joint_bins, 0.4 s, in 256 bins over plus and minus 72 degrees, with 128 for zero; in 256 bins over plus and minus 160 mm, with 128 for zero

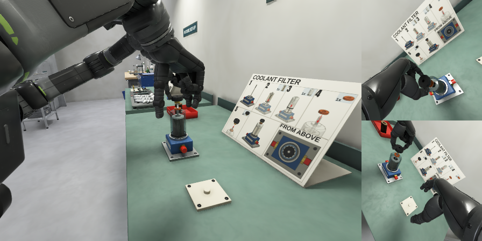R joints 123 44 -80 94 95 -80 24, 540 -153 1089, 0 0 -100, 86 50 0, 83, tips 15 -3 125, 24 96 126, 6 96 125, -10 40 66, -21 39 60. L joints 123 25 -87 82 78 -85 56, 607 90 1066, 0 0 -100, -100 0 0, 22, tips 15 -21 124, 15 -71 125, 6 -45 63, -10 -42 56, -22 -42 51. Torso joints 181. Camera 440 -517 1183, 27 91 -32, 96 -29 -3

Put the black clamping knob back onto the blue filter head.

128 128 128 128 128 128 128 223 128 128 128 128 128 128 128 128 128 128 128 128 128 128 128 127 129 128 129 128 128 129 19 128 128 128 128 128 128 128 128 128 128 128 128 128 128 128 128
